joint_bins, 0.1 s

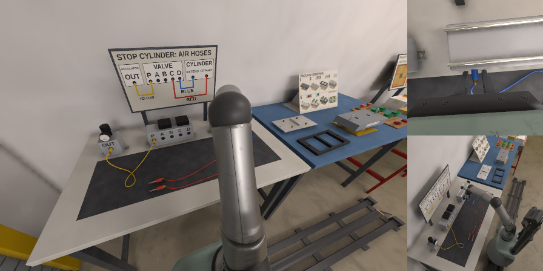R joints 1 29 -27 90 28 48 -38, 627 -186 909, 34 0 -94, 0 -100 0, 28. Torso joints 375. Base. Head -18 39. Camera 14 123 1398, 74 -25 -63, -32 -95 0

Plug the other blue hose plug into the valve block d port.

129 122 128 129 125 133 125 71 128 128 128 128 128 128
